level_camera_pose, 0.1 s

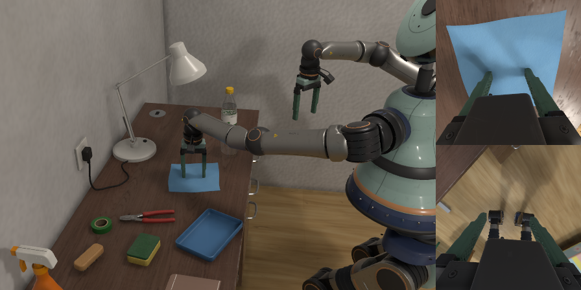R 310 720 1451, 0 100 0, 80 0 60, 80. L -79 936 1383, 0 100 -1, 100 0 4, 60. Camera 950, 0 51 86, 100 -1 0
R577680613500600500580500560080 L480734596500600499600500504060

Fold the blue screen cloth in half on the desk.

L486735595500600499600500500060
